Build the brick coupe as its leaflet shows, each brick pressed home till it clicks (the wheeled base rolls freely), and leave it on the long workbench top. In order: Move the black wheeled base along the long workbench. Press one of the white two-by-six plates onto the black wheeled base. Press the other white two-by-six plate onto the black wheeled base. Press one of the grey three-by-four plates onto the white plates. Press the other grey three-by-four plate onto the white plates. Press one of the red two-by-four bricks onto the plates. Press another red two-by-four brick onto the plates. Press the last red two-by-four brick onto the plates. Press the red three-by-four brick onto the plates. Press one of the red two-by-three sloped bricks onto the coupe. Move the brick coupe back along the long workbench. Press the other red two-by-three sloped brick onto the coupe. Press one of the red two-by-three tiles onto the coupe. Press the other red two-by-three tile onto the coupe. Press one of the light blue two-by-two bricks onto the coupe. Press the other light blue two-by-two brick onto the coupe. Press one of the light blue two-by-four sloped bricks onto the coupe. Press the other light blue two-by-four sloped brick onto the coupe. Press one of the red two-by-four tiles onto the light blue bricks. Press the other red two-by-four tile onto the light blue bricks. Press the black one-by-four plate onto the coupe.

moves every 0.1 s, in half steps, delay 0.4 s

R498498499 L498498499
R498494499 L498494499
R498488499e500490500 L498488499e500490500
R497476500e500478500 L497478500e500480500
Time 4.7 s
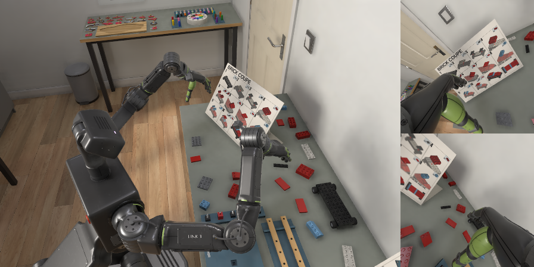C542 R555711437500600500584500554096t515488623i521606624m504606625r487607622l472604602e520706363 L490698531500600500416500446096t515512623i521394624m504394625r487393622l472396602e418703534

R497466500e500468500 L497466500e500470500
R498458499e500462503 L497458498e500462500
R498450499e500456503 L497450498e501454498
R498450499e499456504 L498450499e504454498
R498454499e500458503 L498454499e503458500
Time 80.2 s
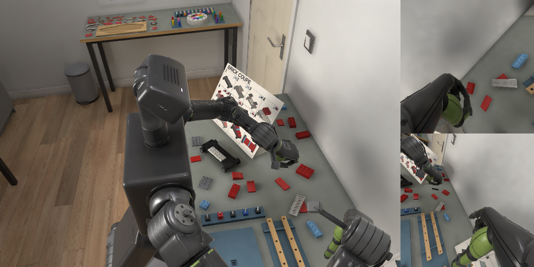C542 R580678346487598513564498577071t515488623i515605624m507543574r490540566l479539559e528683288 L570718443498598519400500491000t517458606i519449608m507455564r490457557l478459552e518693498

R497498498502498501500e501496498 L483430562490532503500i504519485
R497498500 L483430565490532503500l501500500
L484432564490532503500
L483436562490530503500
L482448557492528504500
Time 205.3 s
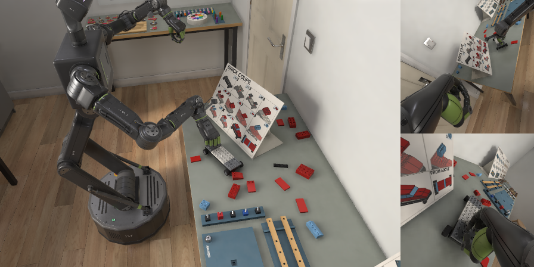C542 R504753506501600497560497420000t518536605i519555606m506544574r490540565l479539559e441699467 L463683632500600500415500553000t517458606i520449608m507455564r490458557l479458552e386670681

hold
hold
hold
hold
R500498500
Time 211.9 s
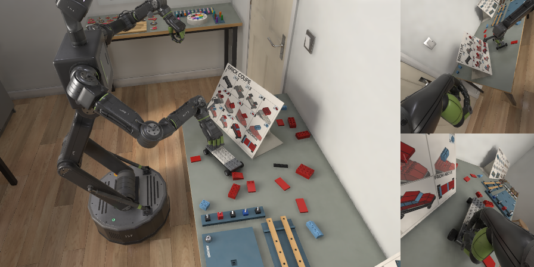C542 R508755508504600498559496420000t518536606i519558607m506543574r490540566l479539560e441700470 L463683632500600500415500553000t517458606i520449608m507455564r490458557l479458552e386670681

R494534498t501506499i501496499l501500497
R494534498t501506499i501496500m500500497r500500497l501500497
R493538500t501506499i500496501m500500497r500500497l501501497
R493542500t501504500m500500497r500500497l501500498
R493544500m500500497r500500497l500500498e498506506
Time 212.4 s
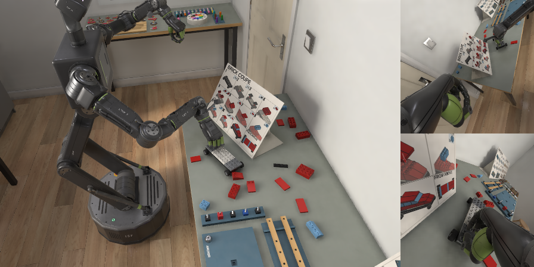C542 R509756507505600498559496420000t518538604i519556604m507543574r490540565l479539559e441701471 L462683632500600500415500553000t517458606i520449608m507455564r490458557l479458552e387671680

R491548498t501502501i500498502m500500497r500500497l500500498
R492552497t501502502i500498503m500500497l500500498
R504504498500500500500t501501502i500499503m500500497r500501498l500501498
Rm500500497r500501498l500501498
Ri500498501m500501498
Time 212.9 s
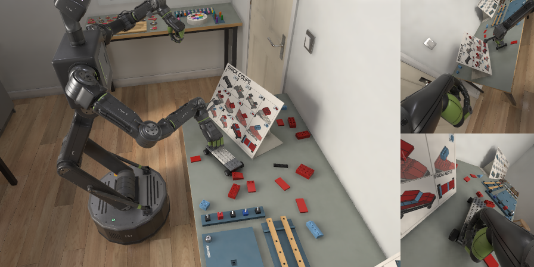C542 R509756507506600498559495420000t518542601i520554602m507543568r490540560l479540555e441701471 L462683632501600500415501553000t517458606i520449608m507455564r490458557l479458552e387671680

R497508500i500497500r500501499l500501499
Ri500497501m500501499
Rr499501499
Rt501500501i500499501r499501499
R498514499t501499502i500501502r500501499
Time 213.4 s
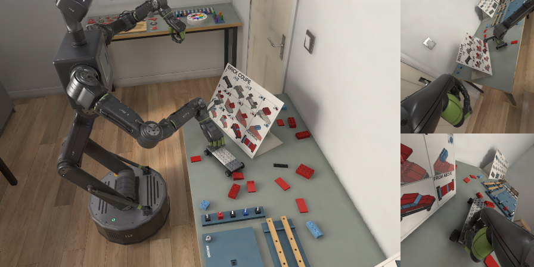C542 R510756507507600498559494419000t517542602i520554604m507544564r490541557l478541552e441700470 L463683632500600500415500553000t517458606i520449608m507455564r490458557l479458552e387671680

R498518499t501498502i500502502r500501500
R497524500t501497503i499503503m500500502r500500501l501500501
R497530500500500503500m500499503r500500503l501499502
R497534500509498512500t501496504i499503504m500499504r500499503l501499503
R496536499520498520500m500499504r500499503l500499503
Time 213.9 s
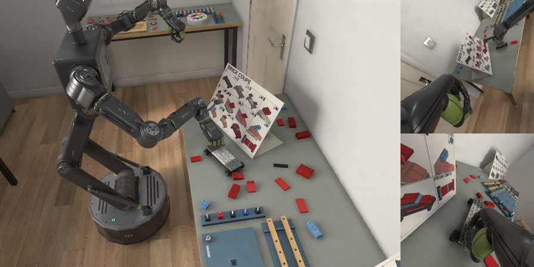C542 R510756507507600498559494419000t517541602i520553604m507545563r490542556l478542551e441700470 L463683632500600500415500553000t517458606i520449608m507455564r490458557l479458552e387671680

R497538498518498516500i499503504m500500504r500499503
R496540499t501498503m500500502
R493542502493500502500t501498503
R492544504480500493500m500500499r500500499
R492542504476500489500
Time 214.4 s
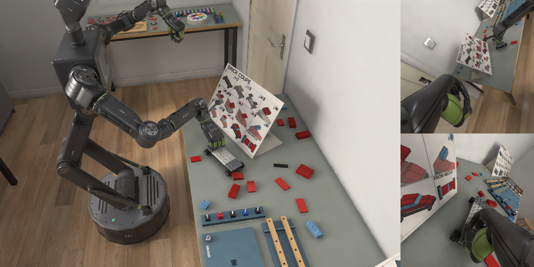C542 R510756507503600505559503420000t517540602i520553603m507543567r490541560l479540554e441700469 L462683632501600499415501553000t517458606i520449608m507455564r490458557l479458552e387671680

R492542504474502488500t501498504i499501504
R494542501480500493500t502499504i500499503m500501498r500501498l500501498
Ri500499503
R496542499504500508500t502496505m500500498
R496542499510500513500t502496505i500498502m500500498r500501498l500500499
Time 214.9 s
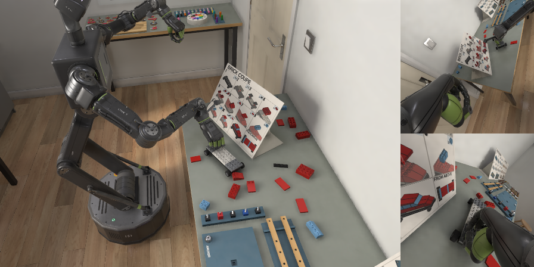C542 R510756507510599496559491420000t516542600i519555603m507544568r490541561l478540555e441701471 L462683632501600500415501553000t517458606i520449608m507455564r490458557l479458552e387671680

R497542498508498513500m500500497l500500498
Rt502497505
Ri499500503r499500499
hold
R504504498500500500500
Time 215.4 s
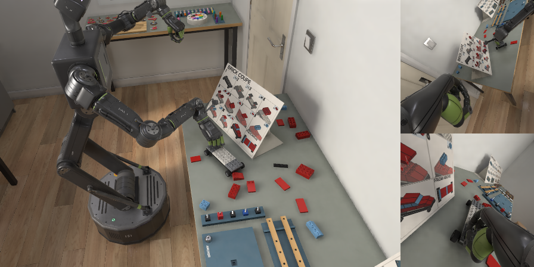C542 R510756507513599493558487419000t516543599i520555603m507544566r490542558l478541553e441702472 L462683632501600500415501553000t517458606i520449608m507455564r490458557l479458552e387671680

R501504498499500504500
R497508500m500501500r500501499
R489510504t501499503i500501502m500500501r500501500
Rt501498503m500500502r500500502l501500502
Rt500496503i499502502m500499503r500499503l501499503
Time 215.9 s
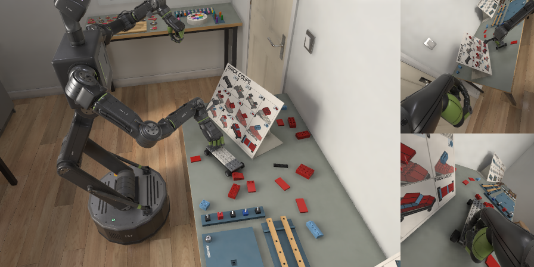C542 R510756507511599495559490420000t517542602i519554604m507544563r489542557l478541551e441702471 L462683632500600500415501553000t517458606i520449608m507455564r490458557l479458552e387671680

Rt500495503i499503502m500499504r500498503l501499503
Rt500497503m500500504r500499503l501499503
R495506496m500500502
R495496496t500495504i499504503m499500502r500500502
R495490496t500493504i499505503m499500502r500500502l500499503
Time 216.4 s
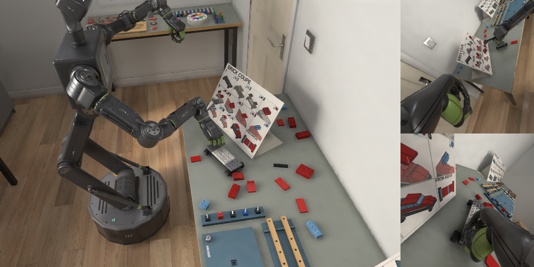C542 R510756508510599495559490420000t517542603i519554605m507544565r490542558l478541553e441702472 L463683632500600499415501553000t517458606i520449608m507455564r490458557l479458552e387671680

R497486498t500493502m500500502r500500502l500499504
R497486498t500495501m500500502r500500502l500500502
Rm500500502r500500502l500500501
Rm500500502
Rm500500502r500499501
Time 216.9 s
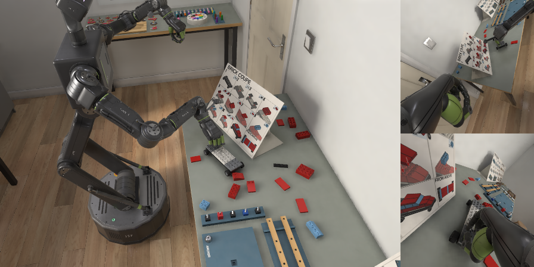C542 R510755507509599494559490420000t517538605i518558607m506544570r490541562l479539557e441701471 L463683632500600500415500553000t517458606i520449608m507455564r490458557l479458552e387671680

Rm500500502r500499501
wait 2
Rt500501499i500498499
Rt501505498i501495498m500500499r500500499l501501499
Rt500502499i500498499m500501500r501500500l501500500
Rt501505498i501495498m500500498r500500498l500500499
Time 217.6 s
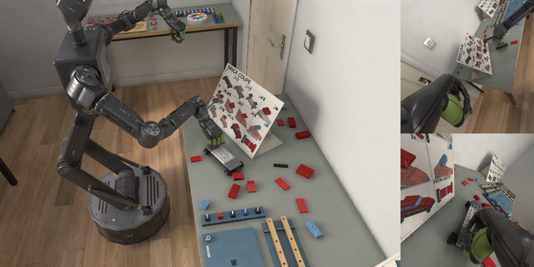C542 R510753507509599494559490420004t517533606i518560608m506543574r490540566l478539559e441701471 L463683632500600500415500553000t517458606i520449608m507455564r490458557l479458552e386670680

R497498498t500499501i500500501m500500501r500500501l500500501
R494498495502500501500t500502499i501496499m500500499r500500499l500500499
R490498493t499498502i499503502m500500502r500500501l500500501
R489498492502500501500i499503501m500500501r500500501
R488498493502500501500
R488500493502500501500
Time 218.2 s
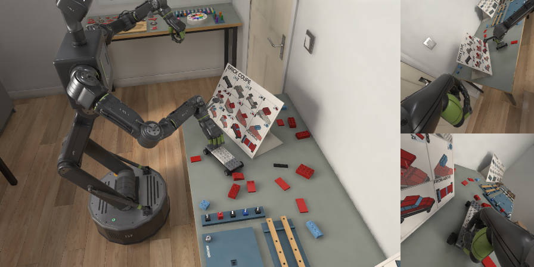C542 R510753507509599494559490420000t518537605i519556606m506543573r490540565l479539559e441701471 L463683632500600500415500553000t517458606i520449608m507455564r490458557l479458552e386670680

R488500493502500501500
R488498493503500502500
R489498492
R489500492502500501500
R489500494502500501500
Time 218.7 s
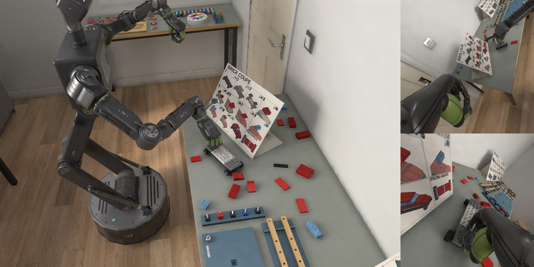C542 R507753506508600496559492420000t517536606i518558608m506543574r490540566l478539560e440701468 L463683632500600500415500553000t517458606i520449608m507455564r490458557l479458552e386670681

R489498494502500501500
R489498494502500501500
R488500493502500501500
R488500493502500501500
R492502494502500501500
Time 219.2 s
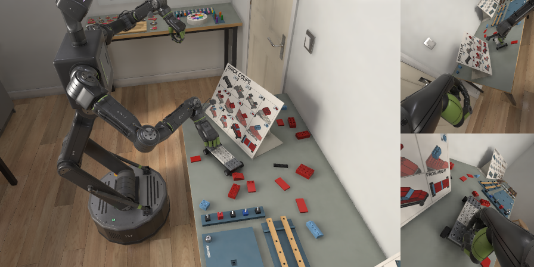C542 R504754505507600498559494420000t517536606i518558608m506543574r490540566l478539560e438702465 L463683632500600500415500553000t517458606i520449608m507455564r490458557l479458552e386670680

R497506498
R498510499
R498510499
R496512499
R497518498
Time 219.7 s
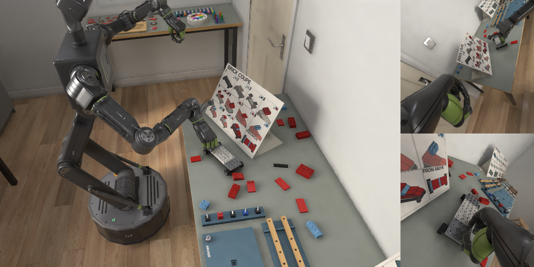C542 R502754503506600499559496419000t517536606i518558608m506543574r490540566l478539560e437702463 L463683632500600500415500553000t517458606i520449608m507455564r490458557l479458552e386670680

R497522498
R496524499
R496528499i500501502e500502503
R496534499t501502501i500499501m500500499r500500499l501500499
R496536499t501503500i500499501m500500497r500500497l501500498
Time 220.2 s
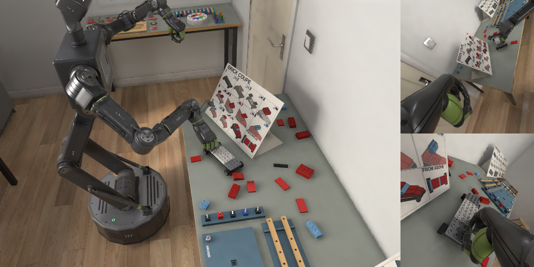C542 R502755503507600499559495419000t517536605i518558607m506543574r490540566l478539560e436702463 L462683632500600500415501553000t517458606i520449608m507455564r490458557l479458552e387671680

R494540501t501504500i500498501l501500497
R496544499t501504499i500497501m500500497r500500497
R494548498t502501501i500499502m500500497r500500497l500500498
R493550500r500501498l500501498
R504502498500500500500t500499503m500500498
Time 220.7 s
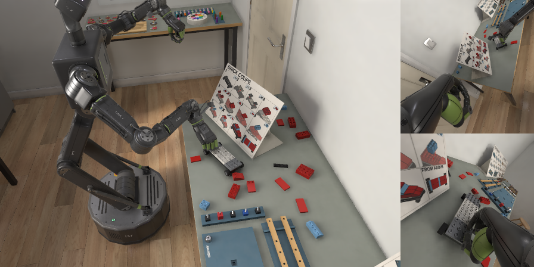C542 R502756503508600499559495419000t517537604i519558605m506544573r490540565l479539559e437702463 L462683632500600500415501553000t517458606i520449608m507455564r490458557l479458552e387671680

R504502498i499500504r500501499
Rt500501501i500499502
Rt501502501i500497501m500500499r499501499l500500499
Rt501502500i500497500r499501498l500501499
Rt501503500i500497500m500501498l500501499
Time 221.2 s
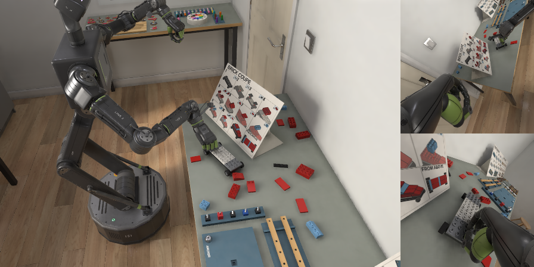C542 R502756503508600499559495419000t518541602i519555604m507544569r490541561l479540555e436702463 L462683632500600500415501553000t517458606i520449608m507455564r490458557l479458552e387671680

Rt501503499i500497499l500501499
Ri500497500m500501498r500500498l500500498
Rt501500501i500499501m500500498r500501497l500500498
Rt501498502i500501502m500500498
Ri499502502r500500499
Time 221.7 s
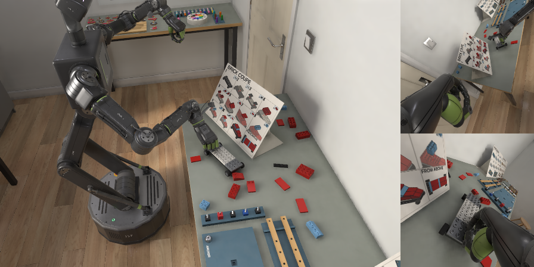C542 R503756503509600499558494419000t517541603i519554604m507544567r490542559l478541554e437702463 L463683632500600500415500553000t517458606i520449608m507455564r490458557l479458552e387671680

Rt500497503i499503503m500500501r500499501l501500501
Rt500496503m500499503r500499503l501499502
Ri499503503m500499504r500499503l501499503
Rm500500504r500499503
Rt500496503i499504503r500499503l500500502
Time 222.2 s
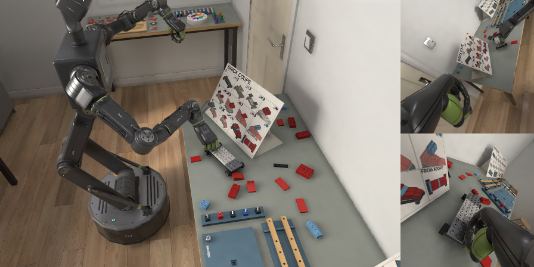C542 R503756503509600499558494419000t517541603i519553604m507545564r490543556l478541552e437702463 L463683632500600500415500553000t517458606i520449608m507455564r490458557l479458552e387671680

Rm500500503l500500502
Rr500500502l500499502
Rm499500502r500500502
Rl501500501
Rm500500501l501500501
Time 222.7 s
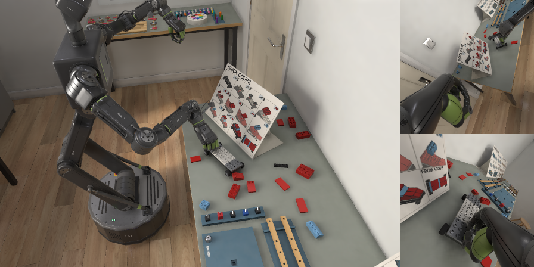C542 R503756503509600499558494419000t517541603i519554605m507544569r490541561l479540555e437702463 L463683632500600500415500553000t517458606i520449608m507455564r490458557l479458552e387671680

Rm500500501r500500501
Rl500500501
Rm500500501
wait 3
R493508502
R490508510
R485510516
R481510521
R478510526
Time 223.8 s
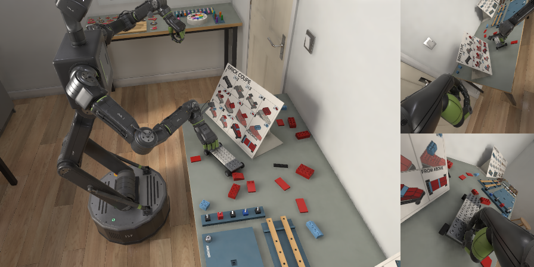C542 R503756503509600499558494419000t517540603i519555605m506543572r490541564l479539558e437702463 L463683632500600500415500553000t517458606i520449608m507455564r490458557l479458552e387671680

R475510529
R477510527
R480508523
R485510516
R489510512
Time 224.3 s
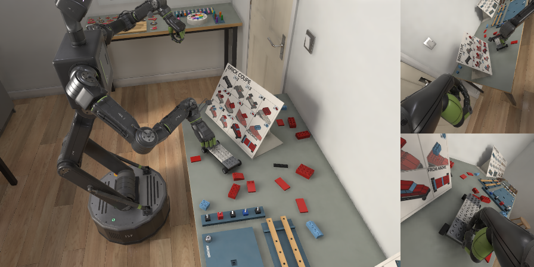C542 R500756508509600499558494419000t517540603i519555605m506543572r490541564l479539558e437704466 L463683632500600500415500553000t517458606i520449608m507455564r490458557l479458552e387671680

R491510506
R493510502
hold
hold
hold
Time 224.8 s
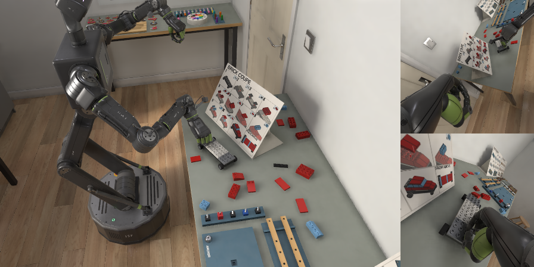C542 R496756513509600499558494419000t517540603i519555605m506543572r490541564l479539558e437706469 L463683632500600500415500553000t517458606i520449608m507455564r490458557l479458552e387671680

hold
hold
hold
hold
hold
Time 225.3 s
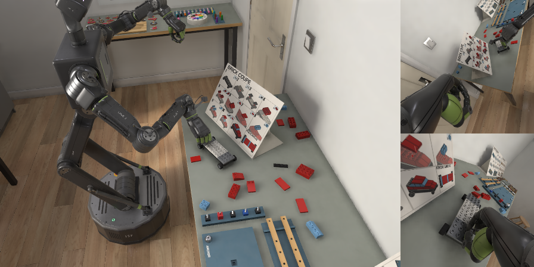C542 R496756514509600499558494419000t517540603i519555605m506543572r490541564l479539558e437706469 L463683632500600500415500553000t517458606i520449608m507455564r490458557l479458552e387671680

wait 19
R497492498500496503500t500495503m500500501e505490494
R495474496499488504500t500494503i499505503r500500501l500500501
R497456498498480503500t500494501i499505501m500500502
R497448498498472503500t500495500i499504500r500500501
R497442498498466503500r500500501
R495440496498464503500
